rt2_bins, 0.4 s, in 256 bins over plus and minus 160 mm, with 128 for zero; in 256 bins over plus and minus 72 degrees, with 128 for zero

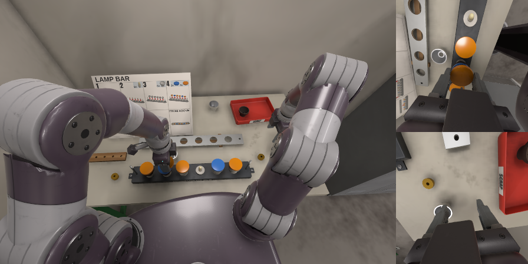R 379 -436 81, 2 0 -100, 99 -12 2, 68. L 302 51 136, -1 0 -100, -99 14 1, 52. Base. Camera 12 -15 744, 55 -10 -83, -19 -98 0

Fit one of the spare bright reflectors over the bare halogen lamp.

0 83 112 129 128 129 126 66 128 128 128 128 128 128 140 128 128 128
